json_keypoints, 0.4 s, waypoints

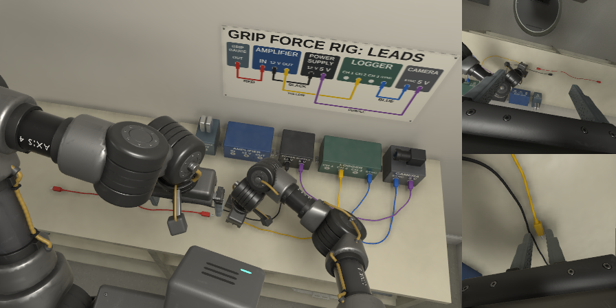R 474 25 45, 4 17 -98, -98 22 0, 23. L 304 89 547, 0 0 -100, 0 100 0, 110. Base. Camera 57 -42 1235, 47 9 -88, 18 -98 -1
{"right": {"points": [469.8, 4.5, 162.7, 495.4, 20.2, 44.5, 453.2, 29.8, 44.6]}, "left": {"points": [304.1, 89.4, 666.7, 304.0, 154.2, 546.6, 304.1, 24.2, 546.8]}, "base": [0.0, 0.0, 0.000]}

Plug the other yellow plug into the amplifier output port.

{"right": {"points": [470.9, 5.6, 140.0, 494.2, 22.4, 21.7, 454.5, 29.7, 21.8]}, "left": {"points": [304.0, 89.3, 666.7, 304.0, 154.1, 546.6, 304.1, 24.1, 546.8]}, "base": [-0.1, 0.0, 0.000]}
